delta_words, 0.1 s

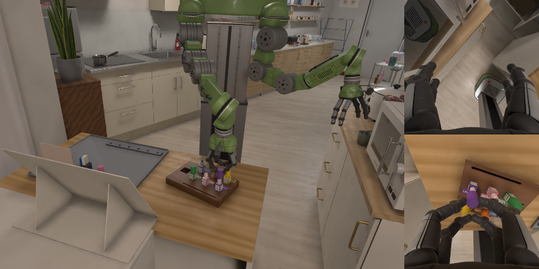R 94 543 860, 5 98 17, -96 0 28, 17, tips 19 -15 146, 18 19 146, -18 6 144, -18 -6 144. L 638 419 1071, 14 98 -15, -91 6 -41, 126, tips 18 74 147, 18 -74 147, -18 -74 147, -18 74 147. Base. Camera 672, 2 43 90, 100 -4 0

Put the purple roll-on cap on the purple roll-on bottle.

R down 9 away 1 close 15t500509496i500484495m500489495r500511495 L right 0 tipaway 0 B500500500
